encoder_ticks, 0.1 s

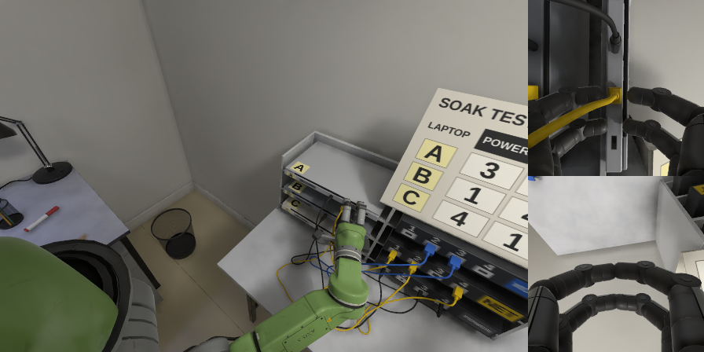R joints 49 8 86 47 74 -150 -44, 457 -562 1136, 43 -20 -88, 43 90 0, 0, tips 18 -6 130, 18 5 131, -18 5 130, -18 -5 131. L joints -40 -18 49 73 -63 -57 -93, 615 -7 1026, 99 13 2, -2 -1 100, 21, tips 19 17 130, 18 -20 130, -18 -16 130, -18 15 130. Torso joints 681. Base. Head 25 41. Camera 109 33 1536, 68 32 -66, 42 -91 0
2610,2139,3023,2578,2893,337,1542,0,18,-6,130,18,5,131,-18,5,130,-18,-5,131,1595,1841,2611,2879,1327,1400,988,21,19,17,130,18,-20,130,-18,-16,130,-18,15,130,681,0,0,2048,2331,2518

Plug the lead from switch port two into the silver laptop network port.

2611,2138,3024,2578,2894,336,1543,0,18,9,119,18,-18,112,-18,-18,112,-18,19,112,1579,1818,2618,2899,1333,1372,996,19,19,18,130,18,-18,130,-18,-21,130,-18,21,130,681,0,0,2048,2330,2518
